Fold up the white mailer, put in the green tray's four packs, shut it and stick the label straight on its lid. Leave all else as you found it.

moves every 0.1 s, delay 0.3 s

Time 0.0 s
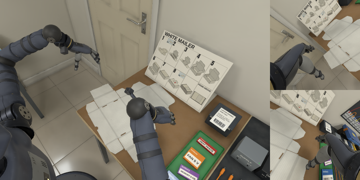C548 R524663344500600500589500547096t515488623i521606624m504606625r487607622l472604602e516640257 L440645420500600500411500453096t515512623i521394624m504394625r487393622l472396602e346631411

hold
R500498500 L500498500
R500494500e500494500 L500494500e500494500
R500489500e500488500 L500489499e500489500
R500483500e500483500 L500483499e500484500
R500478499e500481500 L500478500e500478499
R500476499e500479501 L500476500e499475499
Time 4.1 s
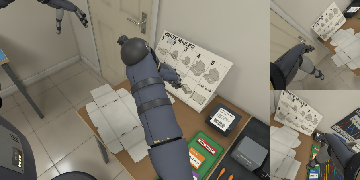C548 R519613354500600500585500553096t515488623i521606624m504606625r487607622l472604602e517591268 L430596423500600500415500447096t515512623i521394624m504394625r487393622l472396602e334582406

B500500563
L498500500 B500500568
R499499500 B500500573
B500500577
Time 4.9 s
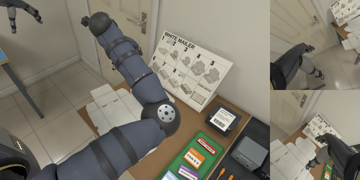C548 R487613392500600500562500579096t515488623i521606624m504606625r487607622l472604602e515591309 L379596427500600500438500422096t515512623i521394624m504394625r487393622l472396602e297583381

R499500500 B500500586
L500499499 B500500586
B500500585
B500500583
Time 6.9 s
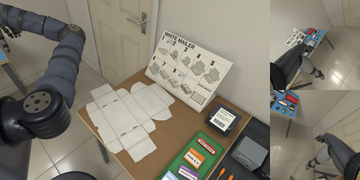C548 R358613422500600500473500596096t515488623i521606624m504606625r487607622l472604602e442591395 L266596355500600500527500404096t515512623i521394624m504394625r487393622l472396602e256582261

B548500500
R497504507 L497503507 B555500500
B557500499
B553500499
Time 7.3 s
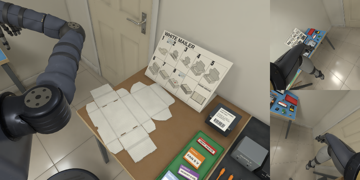C548 R357612427500600501473499596096t515488623i521606624m504606625r487607622l472604602e440591403 L265595360500600501527501404096t515512623i521394624m504394625r487393622l472396602e254582268

B544500500
B531500500
B516500500
B504500497
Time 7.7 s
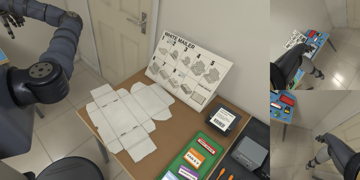C548 R349614454500600500473500596096t515488623i521606624m504606625r487607622l472604602e432591429 L257596388500600500527500404096t515512623i521394624m504394625r487393622l472396602e247582294

B499500491
B499500482
B500500473
R501502504 L501501505 B500500465
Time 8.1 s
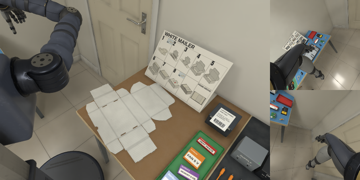C548 R347614460500600500473501596096t515488623i521606624m504606625r487607622l472604602e431591433 L255596394500600500527500404096t515512623i521394624m504394625r487393622l472396602e245582299

B500500457
R502499499 B500500450
B500500444
B500500439
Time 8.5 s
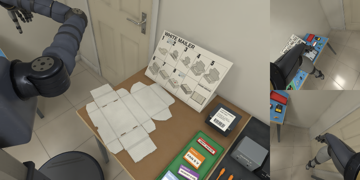C548 R360613462500600500481500598096t515488623i521606624m504606625r487607622l472604602e443591427 L263596404500600500519500402096t515512623i521394624m504394625r487393622l472396602e244581313

R501501501 B500500433
B500500428
B500500424
L502499500 B500500420
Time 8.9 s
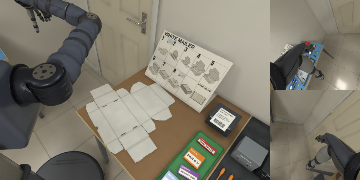C548 R385613463500600500498500600096t515488623i521606624m504606625r487607622l472604602e462591415 L279596423500600500502500400096t515512623i521394624m504394625r487393622l472396602e246581338

R501499499 B500500417
B500500416
B500500415
B500500415
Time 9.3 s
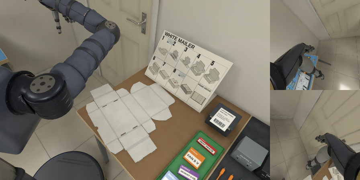C548 R418613459500600500521500598096t515488623i521606624m504606625r487607622l472604602e482591393 L306596444500600500479500402096t515512623i521394624m504394625r487393622l472396602e254580369

B500500415
B500500417
B500500419
B500500423
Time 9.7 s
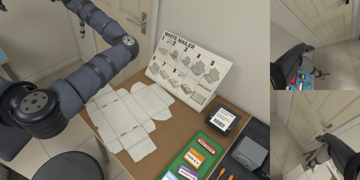C548 R452613446500600500545500589096t515488623i521606624m504606625r487607622l472604602e498591366 L340596459500600500455500411096t515512623i521394624m504394625r487393622l472396602e271580399

B500500427
L499500499 B500500432
B500500437
B500500442
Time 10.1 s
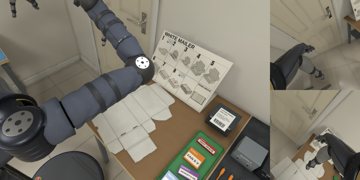C548 R477613429500600500562500578096t515488623i521606624m504606625r487607622l472604602e505591345 L370596465500600500438500422096t515512623i521394624m504394625r487393622l472396602e287580418

B500500449
R499500500 L499500500 B500500456
B500500464
B500500472
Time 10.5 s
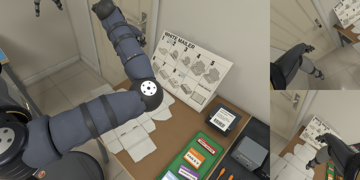C548 R498613407500600500577500564096t515488623i521606624m504606625r487607622l472604602e508591317 L401596464500600500423500437096t515512623i521394624m504394625r487393622l472396602e312581437

R499500501 B500500480
L499499500 B500500488
R499499501 L498499500
R499499501
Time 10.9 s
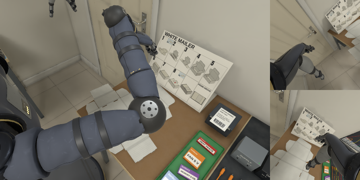C548 R506613396500600500583500556096t515488623i521606624m504606625r487607622l472604602e507591308 L414596462500600500417500444096t515512623i521394624m504394625r487393622l472396602e321581442

hold
hold
hold
hold
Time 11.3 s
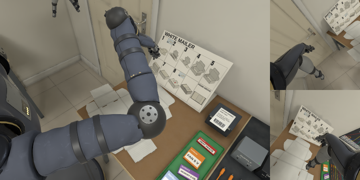C548 R507613393500600500584500554096t515488623i521606624m504606625r487607622l472604602e507591306 L417596461500600500416500446096t515512623i521394624m504394625r487393622l472396602e324582444

L500501500
L500504503499501500500
L500508507497503499500
L502514510496505498500e503520505
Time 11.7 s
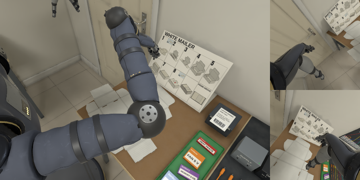C548 R507613393500600500584500554096t515488623i521606624m504606625r487607622l472604602e507591306 L417596461500600500416500446096t515512623i521394624m504394625r487393622l472396602e323582444

L505521513495507497500e503526506
L508528513494510497500e508533508
L514534512493513497500e514539510
L521540510492515496500e521543510
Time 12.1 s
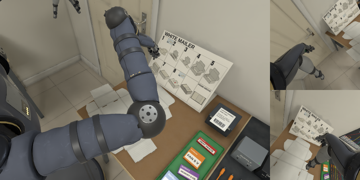C548 R507613393500600500584500554096t515488623i521606624m504606625r487607622l472604602e507591306 L417600464502600496413499450096t515512623i521394624m504394625r487393622l472396602e325589446

L531544505493518495500e528544510
L540547497495521495500e536545509
L549546489496524494500e543540508
L556544480498526494500e549535506
